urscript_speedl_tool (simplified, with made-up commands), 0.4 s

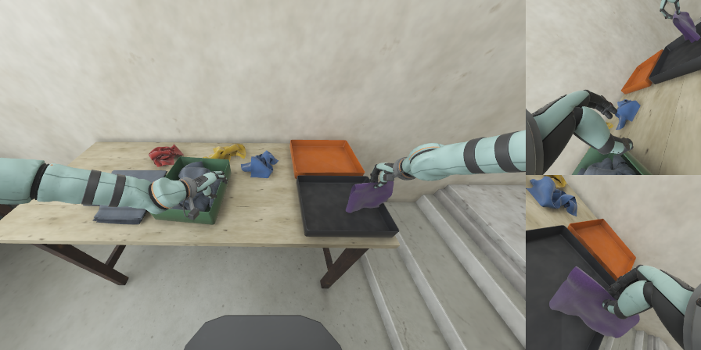R 395 456 416, 0 100 -4, 0 4 100, 1, tips 13 32 103, 18 46 105, 3 46 105. L -152 463 404, 25 90 35, -52 43 -74, 48, tips 13 -9 104, 17 -70 105, 4 -70 105. Base. Head 0 40. Camera 1426, 0 70 71, 100 0 0

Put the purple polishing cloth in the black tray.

right: speedl(in_tool([0.011, 0.004, 0.024, -0.02, 0.00, 0.00]), a=5)
right: rq_move(253)
right: set_thumb([0.000, 0.000, 0.000])
right: set_index([0.000, 0.000, 0.000])
right: set_middle([0.000, 0.000, 0.000])
left: speedl(in_tool([0.000, 0.000, 0.000, 0.00, 0.00, 0.00]), a=5)
left: rq_move(103)
left: set_thumb([0.000, 0.000, 0.000])
left: set_index([0.000, 0.000, 0.000])
left: set_middle([0.000, 0.000, 0.000])
set_base([0.000, 0.000, 0.000])
set_head([0.00, 0.00])
